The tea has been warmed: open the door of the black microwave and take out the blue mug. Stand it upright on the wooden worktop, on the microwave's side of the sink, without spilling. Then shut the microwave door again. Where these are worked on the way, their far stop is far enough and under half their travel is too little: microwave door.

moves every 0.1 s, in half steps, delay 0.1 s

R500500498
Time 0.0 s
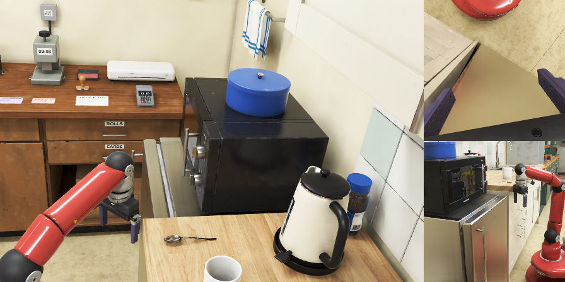C528 R454727510500600500417500555110e409704445

R500494498
R500484498e500484500
R502470500e500468500
R502456500e500458500
R500446498e501456504
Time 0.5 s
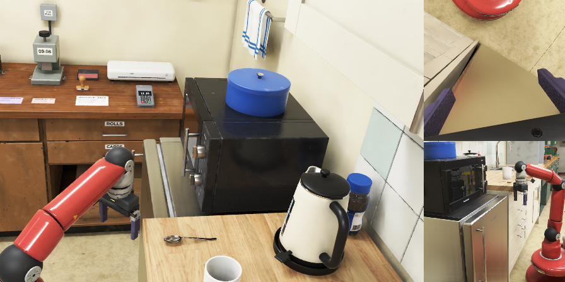C528 R454721510500600500417500555110e409698445

R500448498e502456502
R500456498e500456500
R502458498e500458500
R502458498e500458500
R500456500e500458500
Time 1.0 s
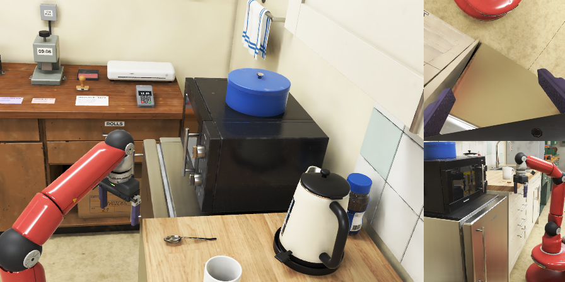C528 R454709510500600500417500555110e409689445

R500458500e500458500
R500458498e500458500
R502464498e498458498
R500474498e497462493
hold
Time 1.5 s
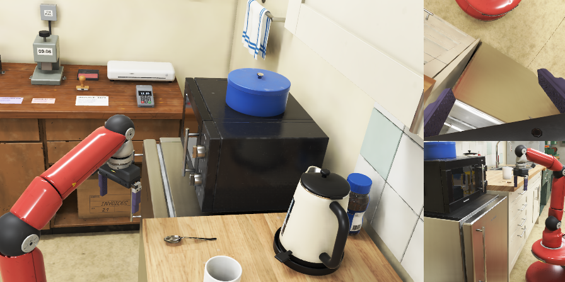C528 R454699510500600500417500555110e409678445

hold
R502498498
hold
hold
R504498501497494495500
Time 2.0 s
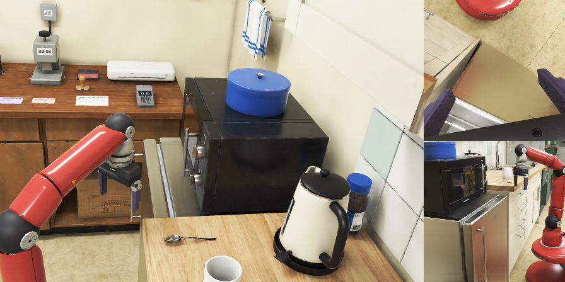C528 R454698510500600500417500555110e409675445

R507496505494488489492
R514496513488478478500
R521494518483470469489
R525492521480464466500
R525490521478462464494
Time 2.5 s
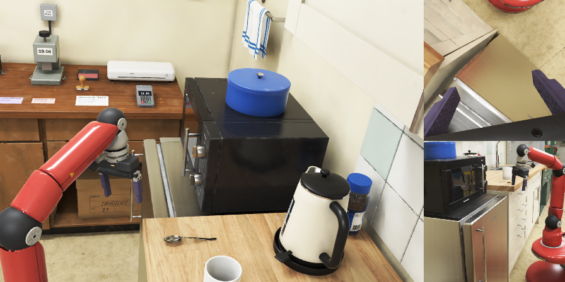C528 R458697514523597490409525534096e410675448

R525490521476460461500
R524490523476460463494
R524490523474460465500
R522490522471460467494
R522488522471460467500
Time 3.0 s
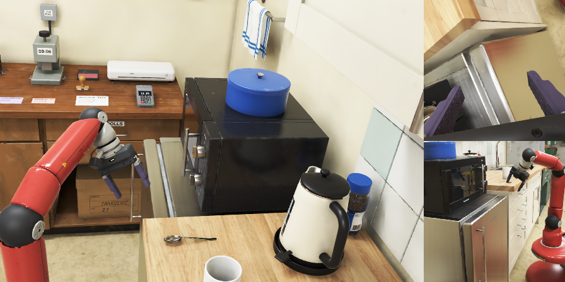C528 R464695520558580484418557491078e410675450

R523486520471460467495
R521486522469460468500
R519488522467460470495
R518488524467462470500
R518488524467462470495
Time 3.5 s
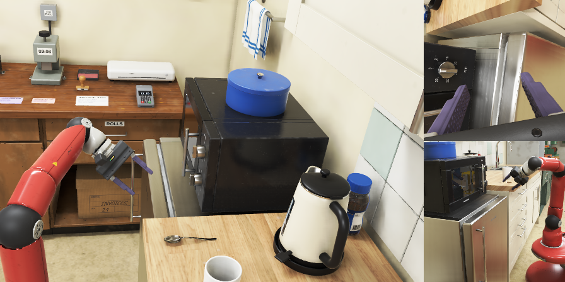C528 R469692526581558489445567450068e409675448

R516488523465464469500
R514488523463464469496
R514488525463464469500
R516488525463466469495
R514488523463466467500
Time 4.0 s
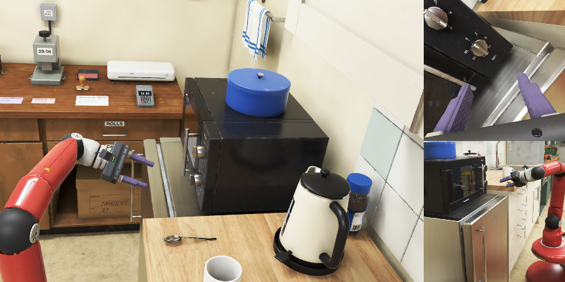C528 R473689533595531504486554417054e408675445

R512488524463466469495
R512488524463466469500
R512488526463468469496
R510490524463468469500
R508492522466472472500
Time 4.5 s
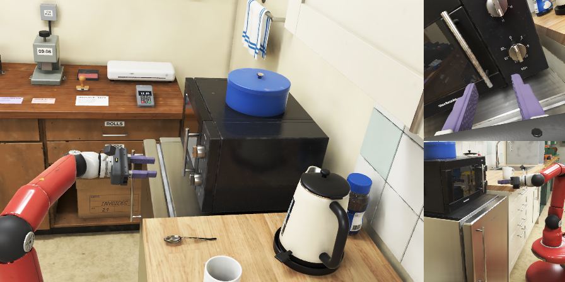C528 R476686540596508527525520405045e407676439

R507494516475478479500
R505496509484486487500
R502498502
R502498500498498498503
hold
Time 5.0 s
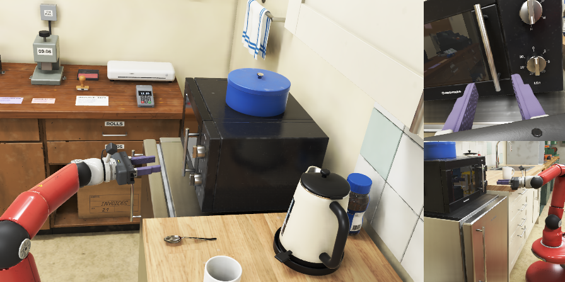C528 R477685544592500540540500408047e407677435

R502500498502500500496
hold
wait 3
R502498498
R505496497
hold
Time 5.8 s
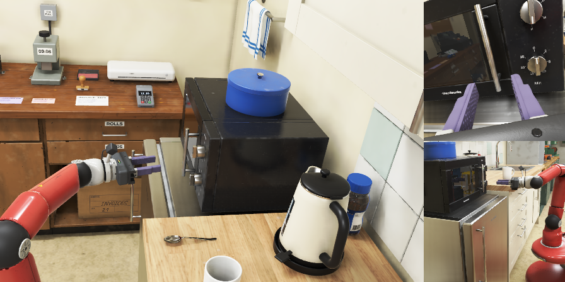C528 R477685544592500540540500408044e407677435

hold
hold
R510502502500500500503
R519504507500500500503
R536508516500500500494
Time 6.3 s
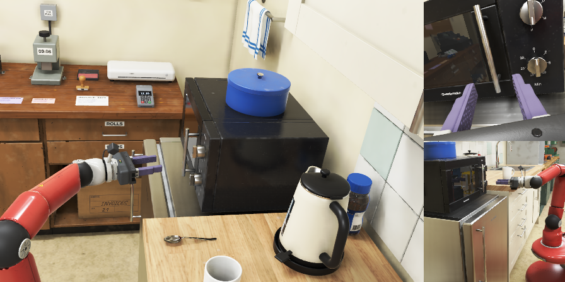C528 R479685544592500540540500408047e407677436

R551510523500500500492
R564514530
R568514530
R560512527
R549506519
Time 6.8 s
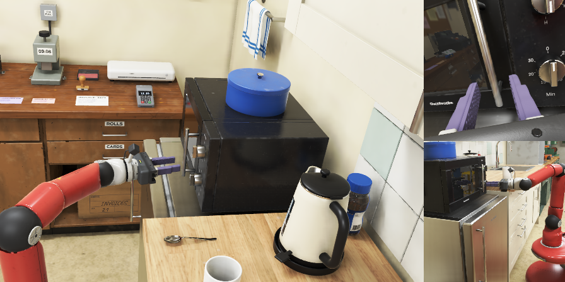C528 R493688551592500540540500408039e409675446

R535500510
R521498506
R512500502
hold
hold
